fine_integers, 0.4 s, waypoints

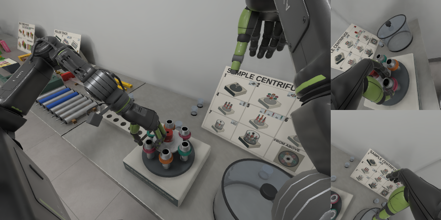R 520 -212 422, 0 0 -100, 100 0 0, 96, tips 15 -12 123, 21 106 124, 4 106 125, -13 107 122, -28 104 102. L 364 -39 157, 0 -3 -100, -60 80 -2, 37, tips 15 -22 125, 24 -73 125, 6 -74 125, -10 -42 60, -22 -39 55. Base. Camera 164 -307 550, 57 54 -62, 67 -74 -3
52037,-21190,42160,-22196,-22212,22,9600,1495,-1196,12309,2111,10564,12424,395,10618,12530,-1255,10668,12163,-2815,10435,10223,36353,-3895,15669,9961,-29656,363,3686,1540,-2167,12452,2386,-7305,12530,615,-7402,12531,-1003,-4240,5967,-2182,-3947,5452,0,0,0

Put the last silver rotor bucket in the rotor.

52047,-21190,42159,-22202,-22218,34,9600,1493,-1193,12310,2113,10562,12425,394,10616,12531,-1256,10666,12164,-2816,10434,10224,36406,-3882,16163,9960,-29655,368,3606,1565,-2138,12458,2357,-7259,12531,614,-7202,12531,-999,-4038,6570,-2086,-3935,5732,-10,-4,1
